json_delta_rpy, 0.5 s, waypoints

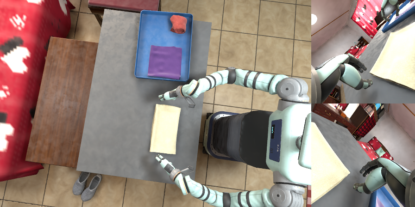R 643 -147 893, 20 5 -98, 95 23 20, 31, tips 13 18 104, 18 61 105, 3 61 105. L 623 178 876, 32 -18 -93, -80 47 -36, 29, tips 13 -19 104, 18 -59 105, 3 -62 104. Base. Camera 674 21 2034, 2 -12 -99, -99 -13 0

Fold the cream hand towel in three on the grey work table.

{"right": {"position": {"x": 0.0, "y": 0.3, "z": -0.1}, "rotation": {"roll": -0.1, "pitch": 0.0, "yaw": 0.0}, "thumb": {"thumb_x": 0.2, "thumb_y": -0.4, "thumb_z": -0.2}, "index": {"index_x": -0.4, "index_y": 0.3, "index_z": -0.1}, "middle": {"middle_x": 0.3, "middle_y": 0.6, "middle_z": -0.3}}, "left": {"position": {"x": 2.7, "y": 19.9, "z": -11.5}, "rotation": {"roll": -3.4, "pitch": -4.6, "yaw": -18.1}, "grip": 0.38, "thumb": {"thumb_x": 0.0, "thumb_y": 1.6, "thumb_z": 0.4}, "index": {"index_x": 0.0, "index_y": -1.6, "index_z": 0.9}, "middle": {"middle_x": 0.0, "middle_y": 0.9, "middle_z": 0.2}}, "base": {"forward": -0.1, "left": 0.0, "turn_left": 0.0}}
